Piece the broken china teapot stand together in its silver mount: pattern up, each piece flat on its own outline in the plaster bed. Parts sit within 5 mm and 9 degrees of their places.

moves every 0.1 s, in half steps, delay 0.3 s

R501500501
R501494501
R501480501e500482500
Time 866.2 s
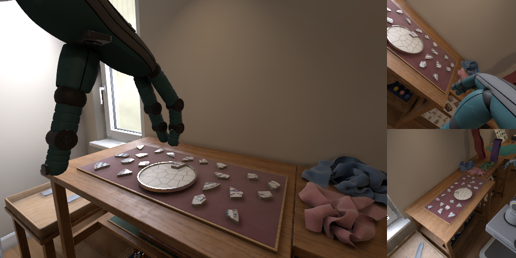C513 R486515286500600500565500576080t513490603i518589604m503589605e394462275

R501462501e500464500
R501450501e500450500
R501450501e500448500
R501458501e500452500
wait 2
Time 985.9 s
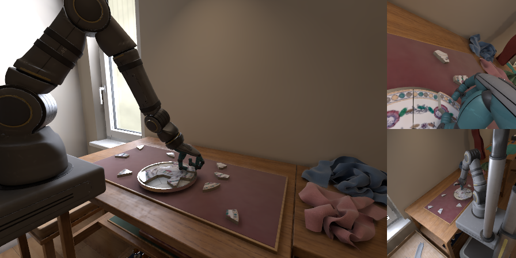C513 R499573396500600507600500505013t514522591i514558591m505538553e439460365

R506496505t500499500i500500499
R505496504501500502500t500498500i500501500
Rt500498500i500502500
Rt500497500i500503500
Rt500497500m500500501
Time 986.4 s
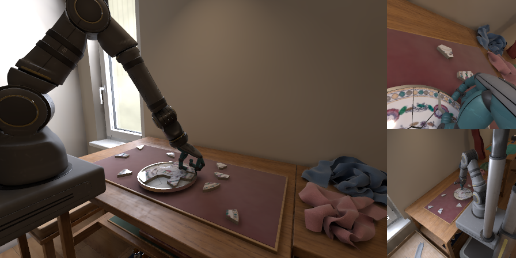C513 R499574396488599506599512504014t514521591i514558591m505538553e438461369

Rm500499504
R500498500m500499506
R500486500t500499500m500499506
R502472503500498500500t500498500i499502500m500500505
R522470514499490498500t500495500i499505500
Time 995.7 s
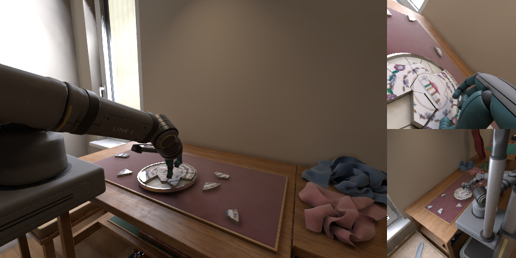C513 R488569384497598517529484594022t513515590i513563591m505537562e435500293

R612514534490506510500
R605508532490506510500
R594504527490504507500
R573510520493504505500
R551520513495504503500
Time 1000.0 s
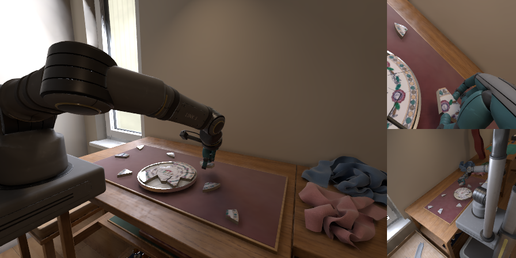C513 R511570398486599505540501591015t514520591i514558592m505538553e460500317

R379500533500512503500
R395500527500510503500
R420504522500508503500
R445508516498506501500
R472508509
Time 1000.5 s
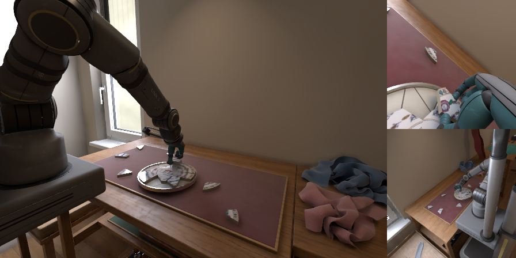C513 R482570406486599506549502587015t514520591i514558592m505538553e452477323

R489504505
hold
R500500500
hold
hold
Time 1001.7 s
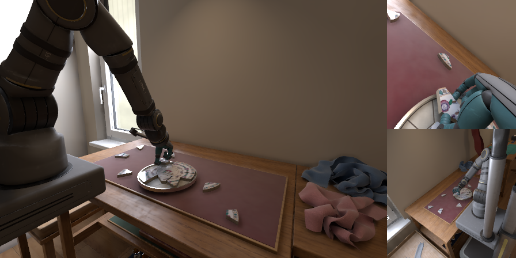C513 R473573408485599506552503585015t514520591i514558592m505538553e446464339

R503502493497502502500
R502506499484502509500
R502508503473500517500t500505499i501494498
R502504503474500516500t500501500i500498499e524528486
R503500500t500499501i500501500
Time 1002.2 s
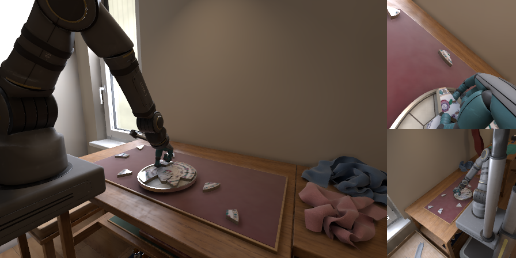C513 R473574407485599505552504585015t514520590i514558592m505538553e447465338

R502498499t500498500
Rt499497500i500501500
Rt499497500i500502500
Rt499496500i499504500
Rm500499504
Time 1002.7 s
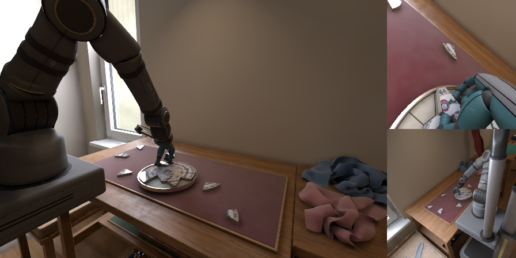C513 R473574407477597492552519584017t514519591i514560592m505538553e450469336

R500496500t500499500m500499506
R500480500m500499506
R499466506t500499500i500502500m500500505
R497466531499498496500
R495480562497496492500m500500502
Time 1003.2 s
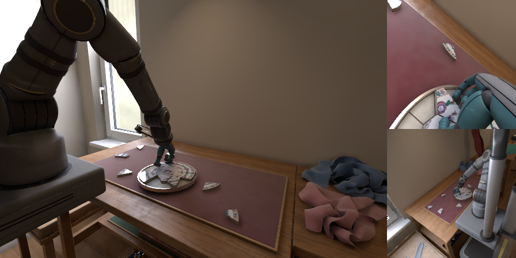C513 R473574406477597492552519583023t513515591i513564592m505537558e450469336

R489492596498492487500
R481498616497490482500m500500501
R469500619498490480500
R457498613500488478500e453482625
R448498597500488478500e439482611
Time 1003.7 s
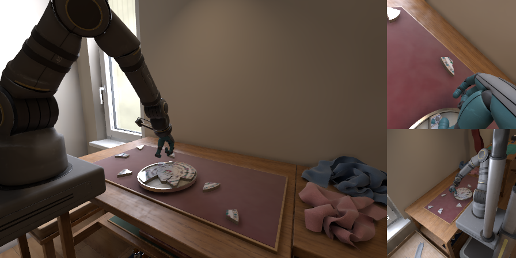C513 R472569421484598489549517585024t513514591i513565592m505536562e448465349

R441500583500488478500e428486599
R432502567500490478500e420486585
R423504554501490480500
R411504537501490480500
R403508522501488480500
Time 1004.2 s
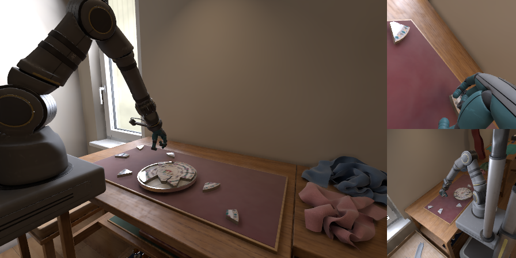C513 R463570440499599488545511589024t513514591i513565592m505537562e439462370

R393510504502488479500
R388510490502488479500
R392510478502490482500
R400510472500492483500
R423512473501494487500
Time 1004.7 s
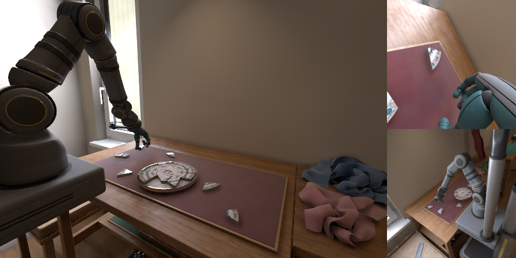C513 R440572446518598489537504593024t513514591i513565592m505537562e426460380

R445510477499496491500
R471508486
R488504494
R499502498500500500500
hold
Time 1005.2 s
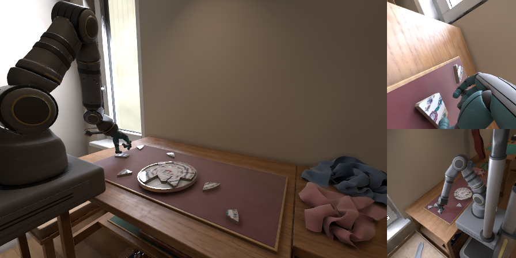C513 R424574441527596490533500594024t513514591i513565592m505537562e421460383

R502498499
hold
hold
hold
hold
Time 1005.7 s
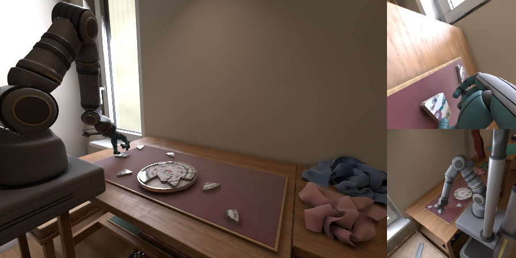C513 R423574441528596490533500594024t513514591i513565592m505537562e421460384

R503500500
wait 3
R502510499
R502520499500498500500
R502524499
R503522500t500502500i500498500
R503516500i500497499
R503512500
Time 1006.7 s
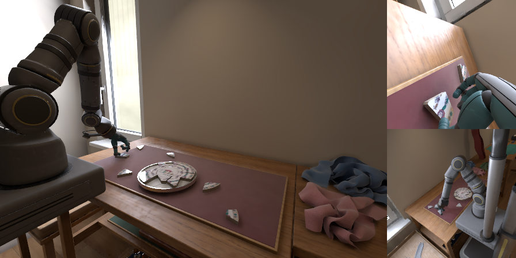C513 R423577441528596490533500595024t513514591i513565592m505537562e422462386

Ri500498499
Ri500500501
Ri500498500
Rt500503499i500496499m500500498
Rt501506499i501493498m500500497
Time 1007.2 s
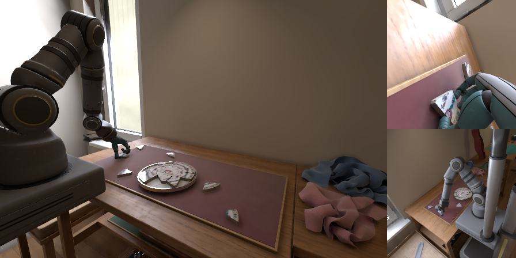C513 R424579441528596490532500595021t513515591i514563591m505537562e423464388

Rt501506499
Rm500500497
Ri501495499
R500494500t500505499m500500497
R500486500t500506499i501494499
R500478500m500500497
R502472499
R502472499m500500498
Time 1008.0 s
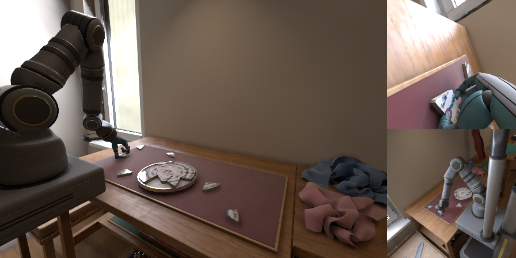C513 R423579441528596490532500595017t514518590i514559591m505537557e423464388

R503476500m500501498
R501484502
hold
hold
hold
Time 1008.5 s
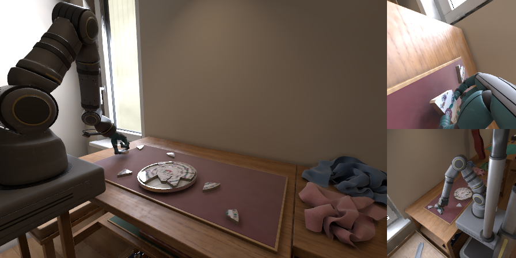C513 R423574441528596490532500595017t513518591i514559592m505537554e421460383

R523494491500516500500
R545492481501534502500
R572490467501556502500
R586492455500570500500
R590492444500580500500
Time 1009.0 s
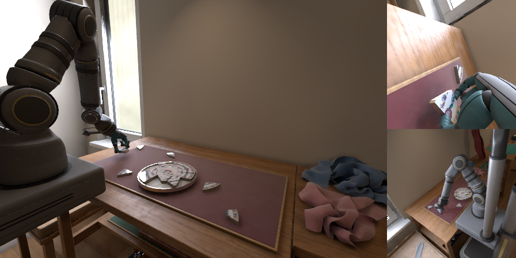C513 R425572440527596489537500593018t513518591i514559592m505538553e420459382

R589494435500582500500
R587492425500584500500
R585492419500584500500
R580494408500584500500
R574496400499584498500
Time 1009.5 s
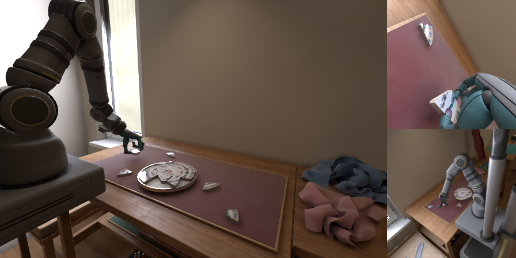C513 R441571430518596478577500564018t513518591i514559592m505538553e422459380

R567498393499584498500
R563500388497584500500
R558500381498582501500
R552500376500582500500
R545498379500576500500
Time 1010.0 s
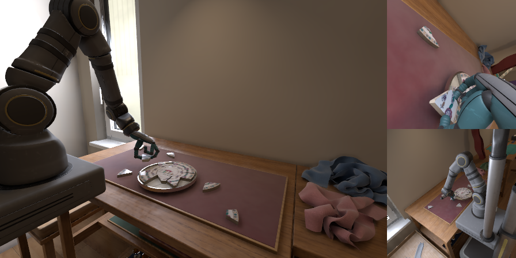C513 R458570409502596472600500505018t513518591i514559592m505538553e425458376

R536498387499568498500
R526502411499552498500
R517508434499536498500
R509508464
R504504485498508501500
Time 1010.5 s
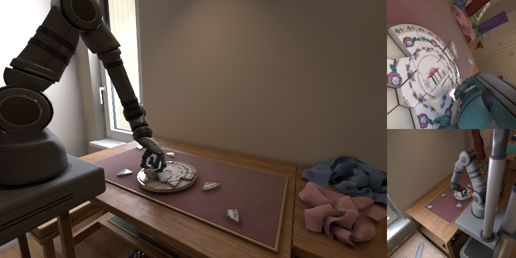C513 R469570380484596477582500443018t513518591i514559592m505538553e430457370

hold
hold
hold
R501508502
R500514503502500499500
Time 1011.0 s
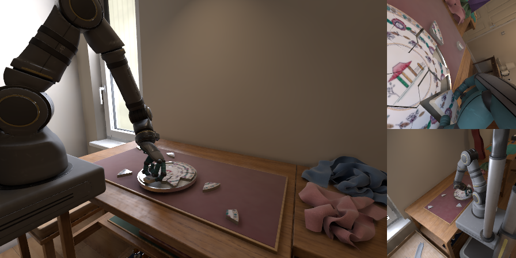C513 R470571374482596479575500434018t513518591i514559592m505538553e432458369

R501514509e515508504
R503506515
R503502515
R502500510502500503500
R502504503514500517500
